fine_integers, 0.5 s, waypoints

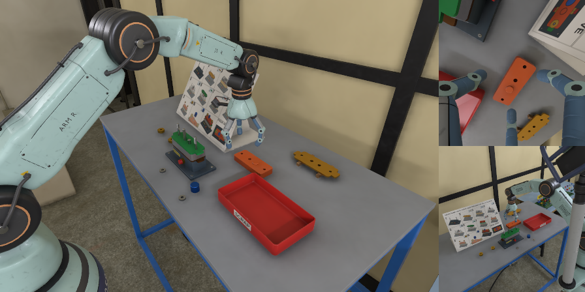R 591 173 99, 1 0 -100, 99 13 1, 88, tips 0 -52 147, 45 26 146, -45 25 146. Base. Camera 185 -496 568, 37 76 -53, 89 -46 -4
59071,17279,9934,20651,23528,53,8753,0,-5184,14666,4471,2588,14625,-4512,2543,14633,0,0,0

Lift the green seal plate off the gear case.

50650,23488,15204,20671,23566,-10,8802,0,-5201,14666,4467,2582,14619,-4465,2602,14627,-22,-14,-1
